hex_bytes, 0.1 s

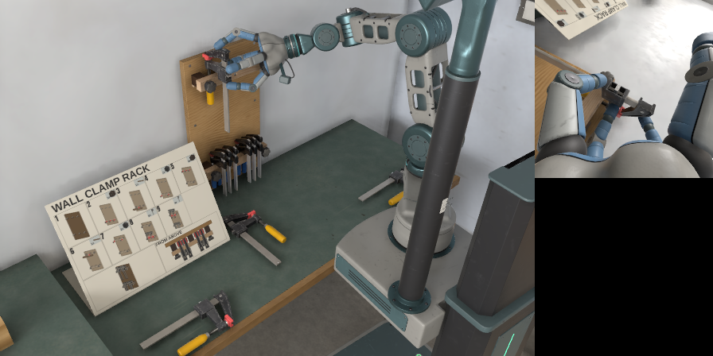R -103 648 1312, -96 25 -13, -28 -90 33, 83, tips 0 -50 157, 123 0 138, 0 52 157, -26 0 161. Base. Camera 1119, 0 61 79, 100 0 0

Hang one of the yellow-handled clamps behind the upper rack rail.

7F67ED80B800800800935800800800800800800800800800800800800800800800
